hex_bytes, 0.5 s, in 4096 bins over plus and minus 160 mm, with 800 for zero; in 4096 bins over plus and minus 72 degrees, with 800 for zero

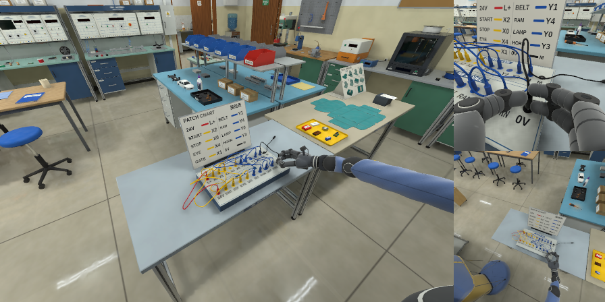R 287 672 787, -76 34 56, 60 3 80, 2, tips 0 -14 160, 15 7 161, -15 12 162. Base. Head -13 38. Camera 751, 0 62 78, 100 1 0

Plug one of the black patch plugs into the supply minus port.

7847F484080280B807FFF800800800800800800800800800800800800800800
